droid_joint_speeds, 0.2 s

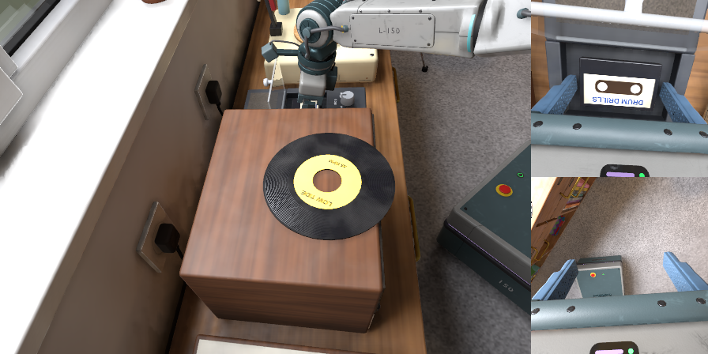R joints 48 0 68 0 -116 0, 725 -239 364, 0 0 -100, 0 -100 0, 110. L joints 8 34 64 29 -68 32, 501 598 60, 12 13 -98, 71 -71 0, 107. Torso joints 916. Camera 60 955 598, 54 -28 -80, -60 -79 -14

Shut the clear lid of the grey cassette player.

[0.00, 0.00, 0.00, 0.00, 0.00, 0.00, 0.00, -0.07, 0.07, 0.19, 0.08, -0.10, 0.07, 0.03, 0.000]
